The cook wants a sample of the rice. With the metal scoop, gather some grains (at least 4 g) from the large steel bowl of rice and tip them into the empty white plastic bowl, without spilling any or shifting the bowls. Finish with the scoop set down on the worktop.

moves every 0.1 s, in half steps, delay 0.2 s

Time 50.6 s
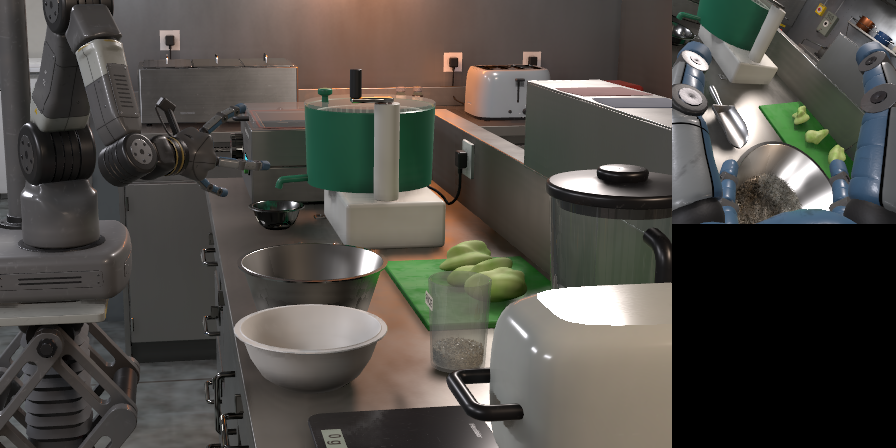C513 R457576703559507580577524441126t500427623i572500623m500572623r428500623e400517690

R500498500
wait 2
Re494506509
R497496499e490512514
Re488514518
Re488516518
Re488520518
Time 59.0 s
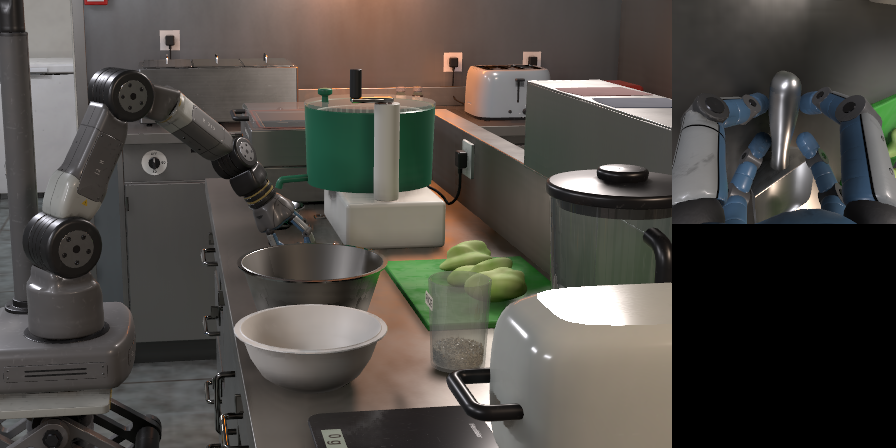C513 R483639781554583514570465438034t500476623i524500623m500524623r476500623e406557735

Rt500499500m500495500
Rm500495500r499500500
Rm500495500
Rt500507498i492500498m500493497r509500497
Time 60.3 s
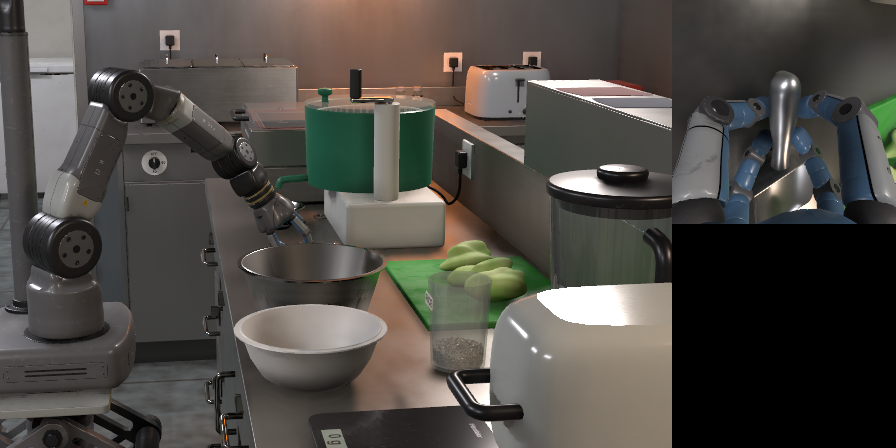C513 R483639781554583514570465438023t500479623i520500622m500516622r480500623e406557735

R499494498i481499491r521499489
R499484498
R498470497
R498454497502500499500
R498440494503500501500
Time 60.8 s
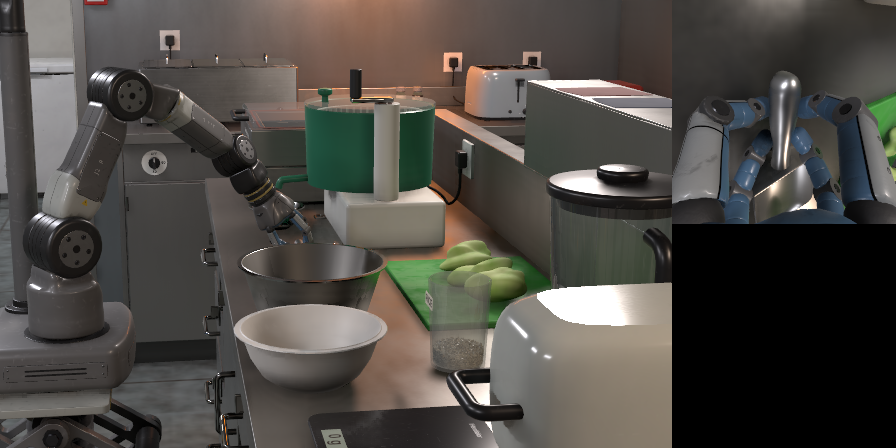C513 R483637781554583515570465438023t500479623i520500622m500516622r480500623e406557735

R499424491504500499500i481499491r521499489
R500414486506500498500i481499491r521499489
R499410477511500498500i481499491r521499489
R498410468513500498500t500515492i481499491r521498489
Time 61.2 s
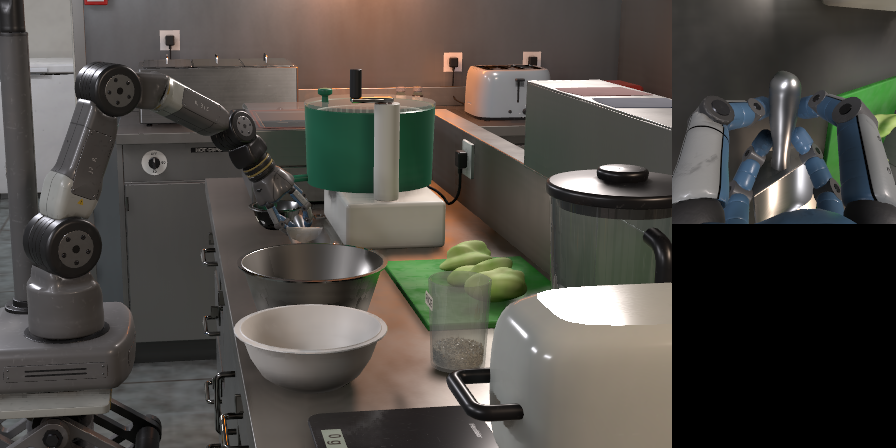C513 R483623780554582517570466437023t500479623i520500622m500516622r480500623e402554731

R499416455518500498500i481499491r521498489
R500424442522502497500i481499491r521498489
R500434428527502497500i481499491r521498489
R499444416529502497500i481499491r521498489
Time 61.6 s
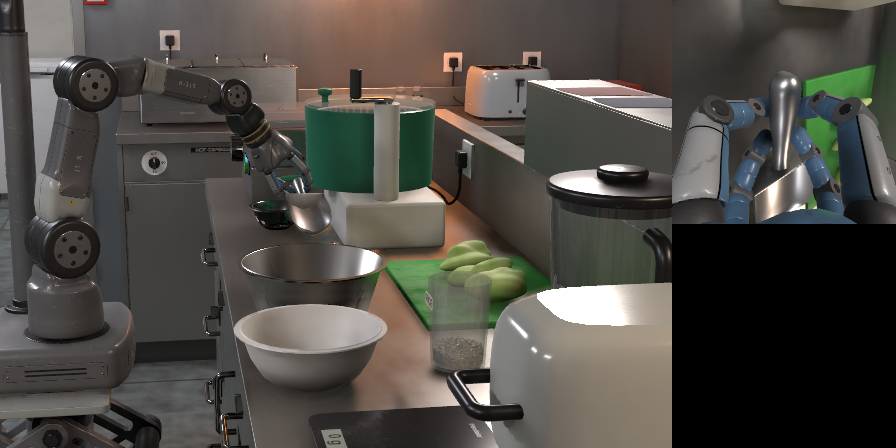C513 R483604773556579527570474434023t500479622i520500622m500516622r480500623e394551722

R499454409531502496500i481498491r521498489
R499462409531504496500i481498491r521498489
R499468409531504496500i481498491r521498489
R500474411531504496500i481498491r521498489
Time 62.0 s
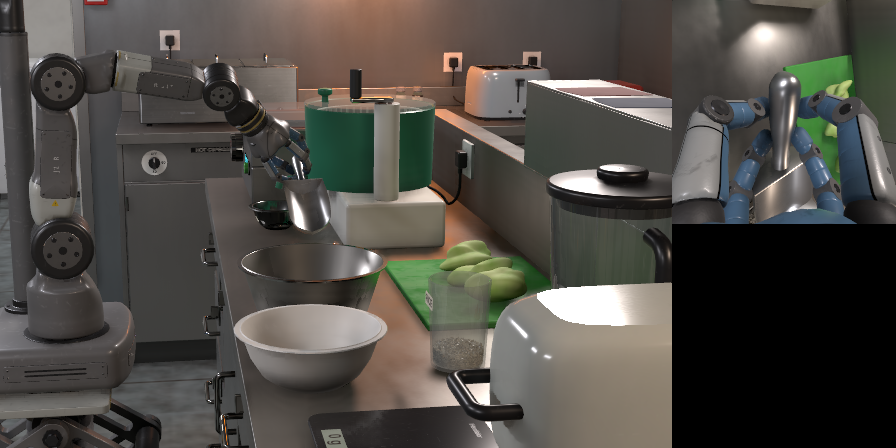C513 R483593755558569544568488428023t500479622i520500622m500516622r480500623e384550715

R500482418529504497500i481498491r521498489
R500488428525502498500i481498491r521498489
R500494442519502499500i481498491r521498489
R499498460513504498500i481498491r521498489
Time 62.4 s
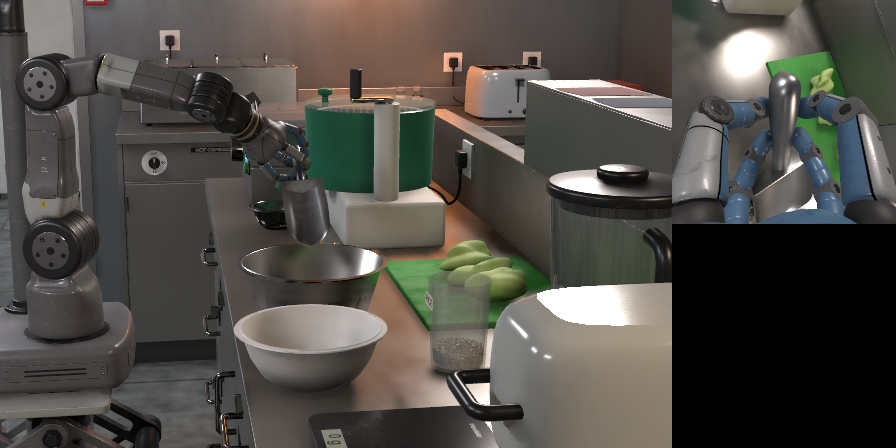C513 R483587737561555557567504425023t500479622i520500622m500516622r480500623e381550715

R498500479506502498500t500515493i481498490r521498489
Ri481498490r521498489
R499498498500500500500i481498490r521497489
Ri481498491r521497489
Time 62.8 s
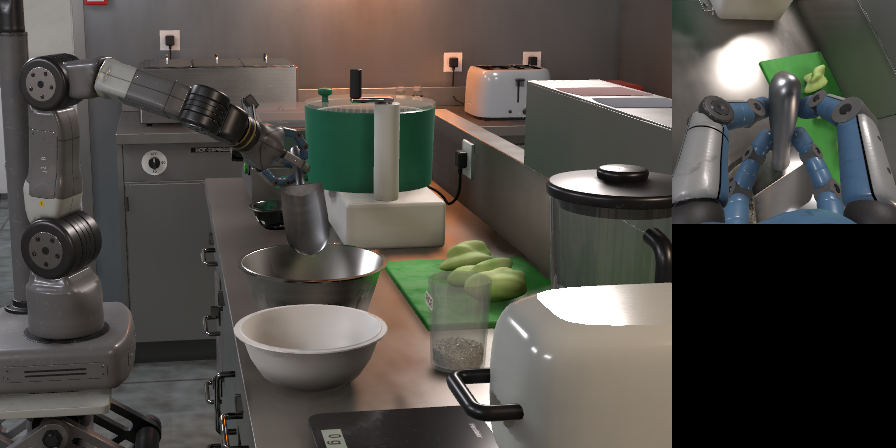C513 R483587729562550561566510425023t500479622i520500622m500516622r480500623e383550715

R501500497501500502500i481498491r521497489
R502512496505498504500i481498491r521497489
R503526493512496507500i481498491r521497489
R506538491517494511500i481497490r521497489
R507546488521494513500i481497490m499481489r521497489
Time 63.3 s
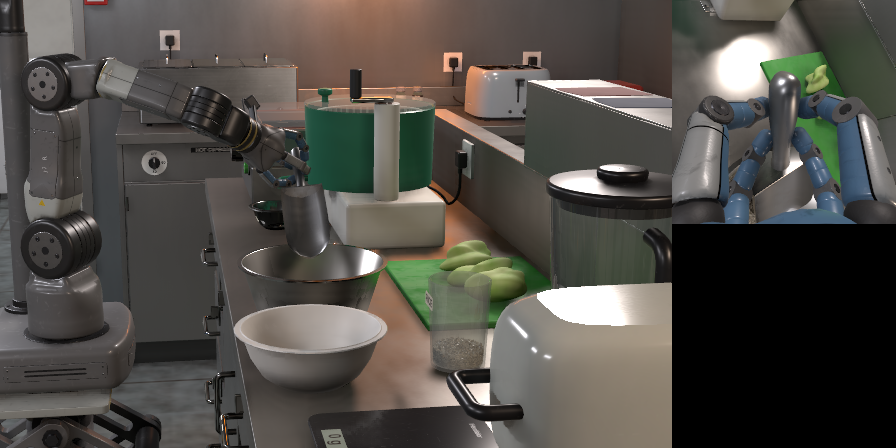C513 R483589729561549562566512426023t500479623i520500622m500516622r480500623e385550714

R506548487519494511500i481497490m499481489r521497489
R503544486513496508500i481497491r521497489
R503538486502498503500i481497491r521497489
R501532487493500500500i481497491r521497489
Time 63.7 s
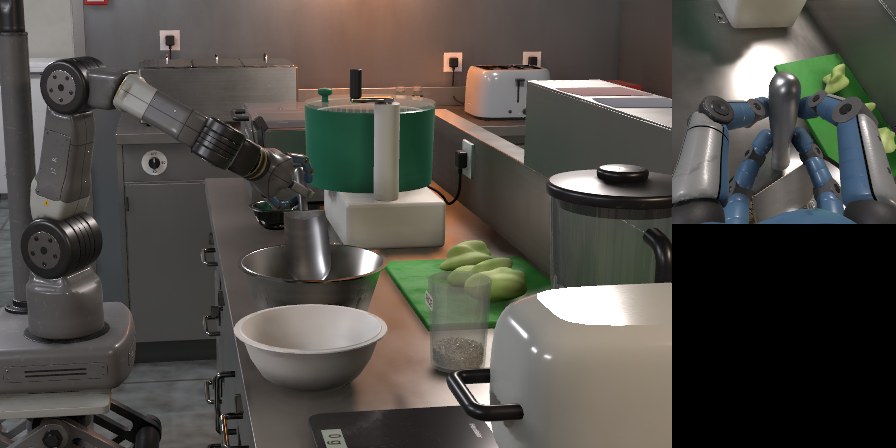C513 R485598727554545572568528432023t500479623i520500621m500516622r480500623e394551710

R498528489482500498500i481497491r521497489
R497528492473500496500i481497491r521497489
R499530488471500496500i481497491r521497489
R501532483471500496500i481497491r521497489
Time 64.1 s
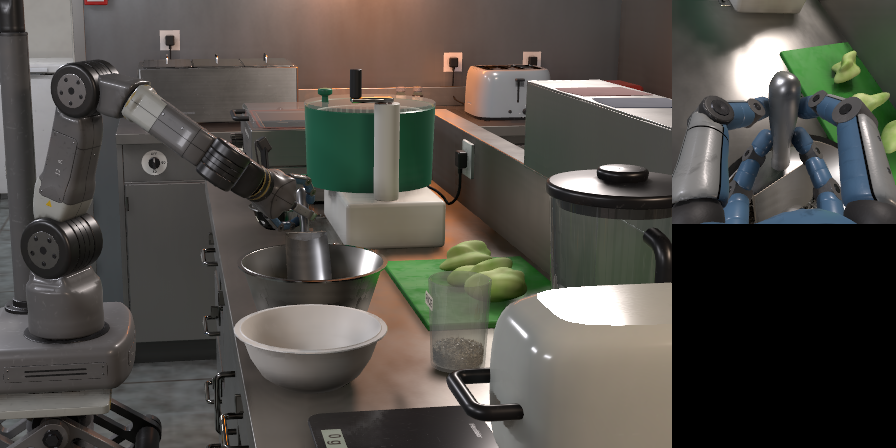C513 R486607725553548570568526431023t500479623i520500622m500516622r480500623e397552709

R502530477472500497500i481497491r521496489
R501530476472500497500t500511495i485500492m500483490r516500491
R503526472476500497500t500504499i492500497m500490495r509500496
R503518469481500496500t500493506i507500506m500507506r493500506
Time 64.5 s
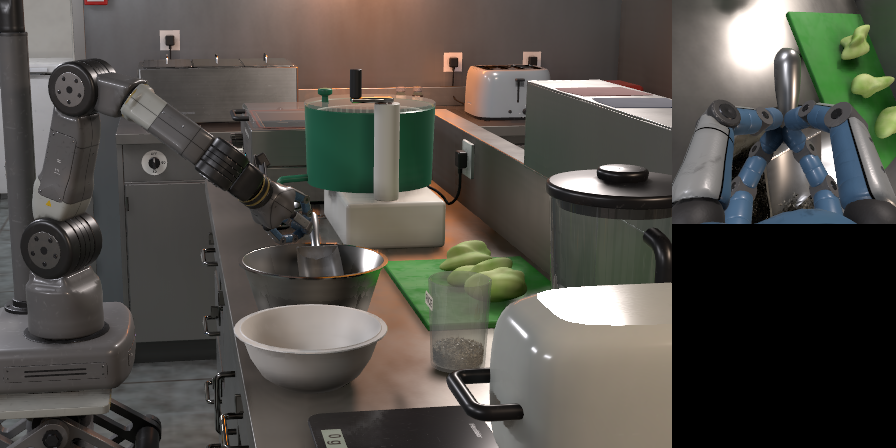C513 R486614721554561558568508427000t500491617i508500617m500505617r493500617e396551710

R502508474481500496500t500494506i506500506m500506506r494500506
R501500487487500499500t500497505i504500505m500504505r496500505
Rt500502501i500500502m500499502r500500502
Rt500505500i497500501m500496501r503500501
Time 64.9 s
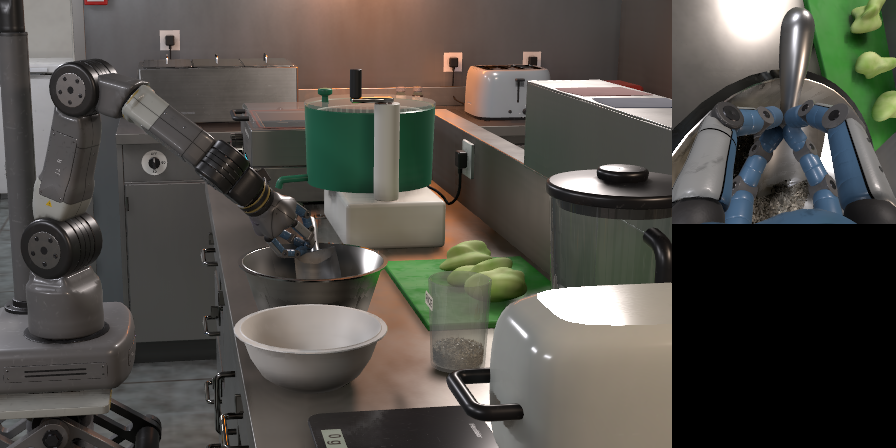C513 R487619715556568547568494427008t500488622i512500621m500509621r490500621e397551710

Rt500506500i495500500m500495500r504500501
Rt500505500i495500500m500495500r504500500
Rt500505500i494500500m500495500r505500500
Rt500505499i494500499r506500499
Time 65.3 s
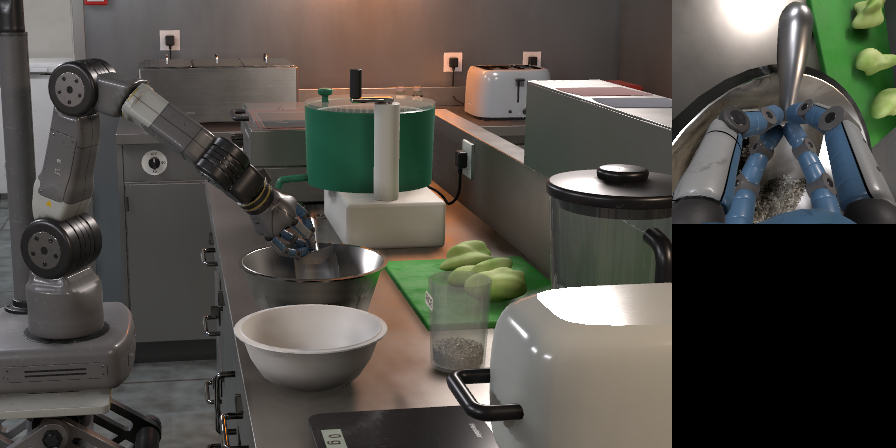C513 R487619715556569546568493427003t500491623i511500623m500508624r491500623e396551710

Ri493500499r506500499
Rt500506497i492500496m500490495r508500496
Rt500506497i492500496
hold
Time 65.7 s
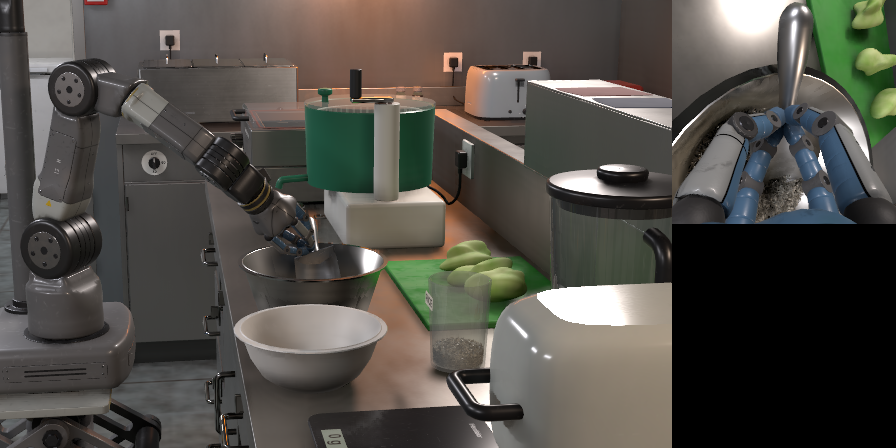C513 R487619715556569546568493427000t500493624i509500625m500507625r492500625e396551710

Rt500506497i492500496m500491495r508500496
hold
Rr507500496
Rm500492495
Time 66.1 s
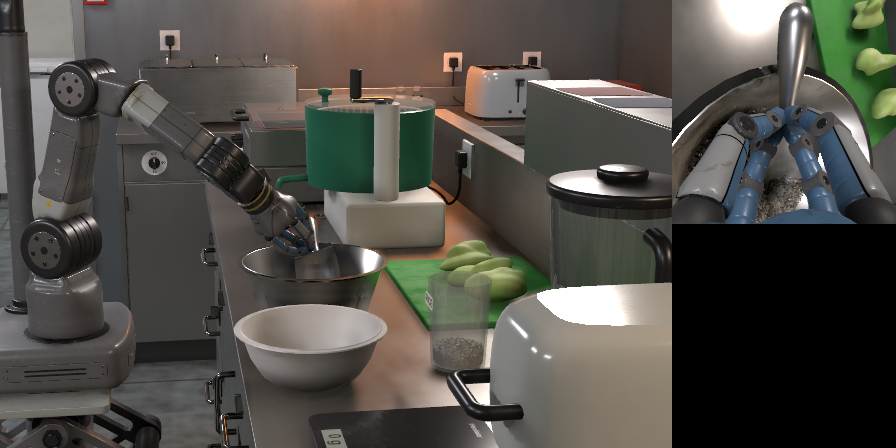C513 R487619715556569546568493427000t500494624i508500625m500506625r493500624e396551710

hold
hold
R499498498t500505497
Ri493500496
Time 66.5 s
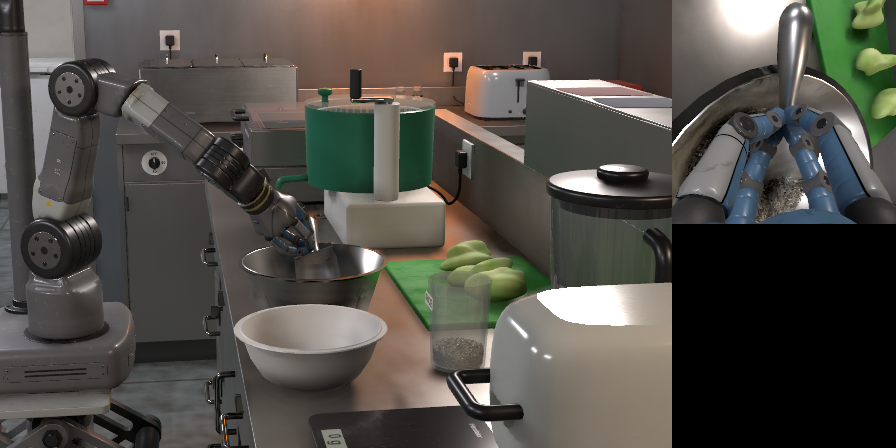C513 R487619715556569546568493427000t500494624i508500625m500506625r492500624e396551710

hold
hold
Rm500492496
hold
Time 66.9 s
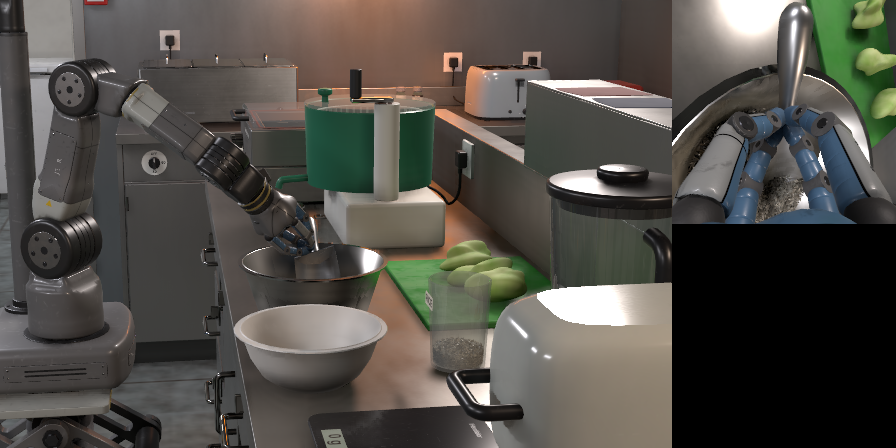C513 R487619715556569546568493427000t500494624i508500624m500506624r492500624e396551710

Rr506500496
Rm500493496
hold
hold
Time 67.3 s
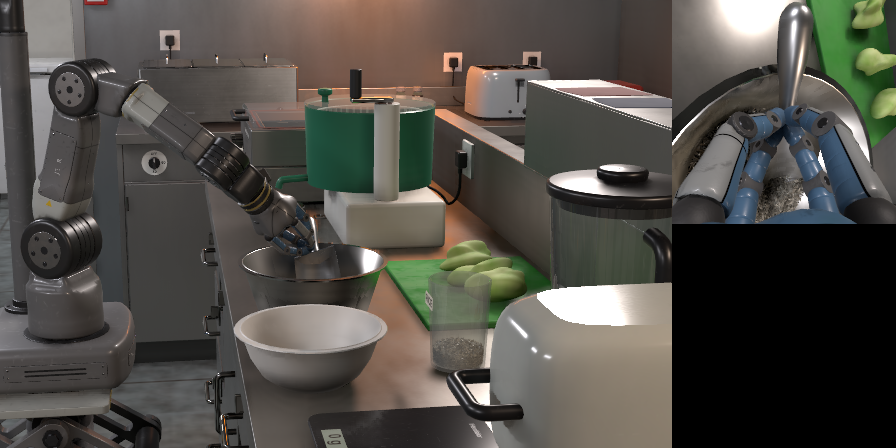C513 R487619715556569546568493427000t500494624i508500624m500506624r492500624e396551710

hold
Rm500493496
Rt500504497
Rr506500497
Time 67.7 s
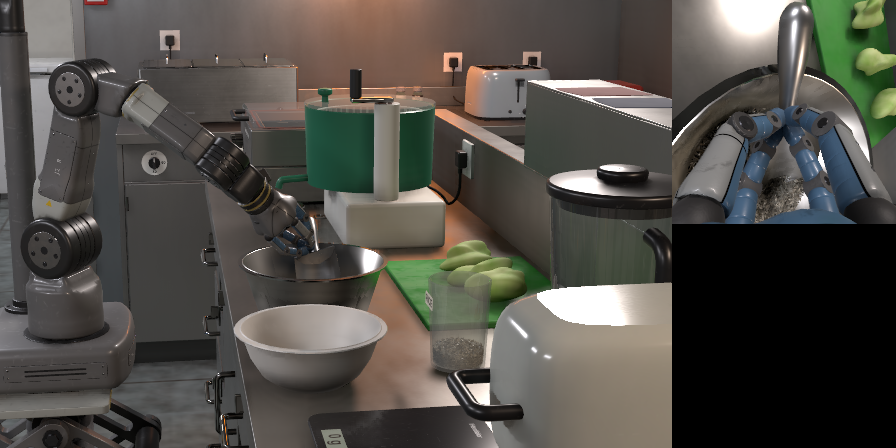C513 R487619715556569546568493427000t500494624i508500624m500506624r492500623e396551710

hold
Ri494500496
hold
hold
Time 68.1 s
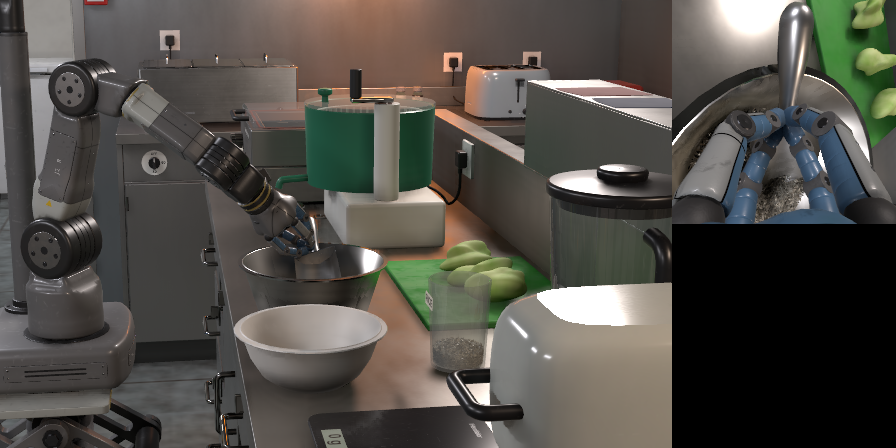C513 R487619715556569546568493427000t500494623i508500624m500506624r492500623e396551710

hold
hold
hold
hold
